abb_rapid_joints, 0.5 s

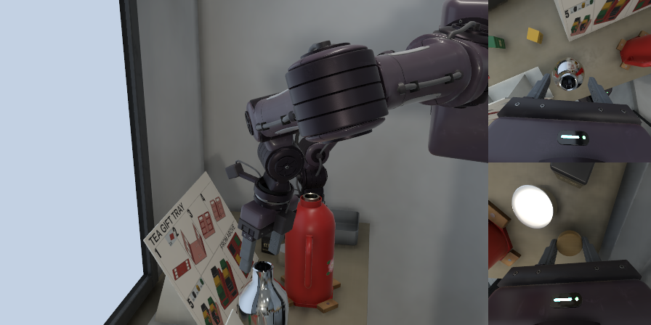R joints 69 25 -125 61 -43 2 107, 490 -229 41, -1 -1 -100, 44 -90 0, 47. L joints 103 79 -123 130 -62 -19 127, 372 287 282, 21 -3 -98, -17 -99 0, 75. Torso joints 943. Base. Camera -42 1032 761, 49 -81 -33, -86 -51 -1
T_ROB_R: MoveAbsJ [69.2,25.4,-124.9,61.4,-43.2,1.9,106.7], vmax, fine, tool0;
T_ROB_R: g_MoveTo 47.3;
T_ROB_L: MoveAbsJ [102.6,78.5,-123.2,130.0,-62.2,-19.1,126.7], vmax, fine, tool0;
T_ROB_L: g_MoveTo 75.0;
Set_torso [943.5];
Set_base [0.0,0.0,0.0];

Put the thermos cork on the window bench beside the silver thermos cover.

T_ROB_R: MoveAbsJ [68.4,24.9,-124.9,60.2,-42.7,2.0,106.4], vmax, fine, tool0;
T_ROB_R: g_MoveTo 70.3;
T_ROB_L: MoveAbsJ [102.5,78.5,-123.2,130.0,-62.1,-19.0,126.7], vmax, fine, tool0;
Set_base [0.1,0.0,0.0];
